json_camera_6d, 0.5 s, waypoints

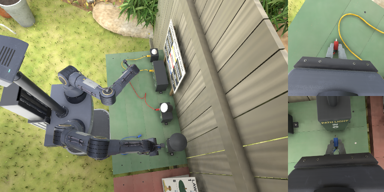R 103 362 1225, 46 28 84, 14 91 -38, 14. L -145 -202 1485, -32 -5 95, 82 -51 25, 15. Base. Camera 1315, 5 -39 -92
{"right": {"position": [0.103, 0.362, 1.225], "rotation": [0.879, -0.290, -0.379, 0.138, 0.914, -0.381], "gripper": 0.014}, "left": {"position": [-0.145, -0.202, 1.485], "rotation": [-0.472, -0.857, -0.206, 0.821, -0.512, 0.251], "gripper": 0.015}, "base": [0.000, 0.000, 0.000]}

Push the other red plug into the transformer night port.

{"right": {"position": [0.103, 0.363, 1.225], "rotation": [0.879, -0.291, -0.379, 0.138, 0.914, -0.382], "gripper": 0.000}, "left": {"position": [-0.143, -0.204, 1.473], "rotation": [-0.471, -0.858, -0.206, 0.821, -0.512, 0.252], "gripper": 0.000}, "base": [0.000, 0.000, 0.000]}
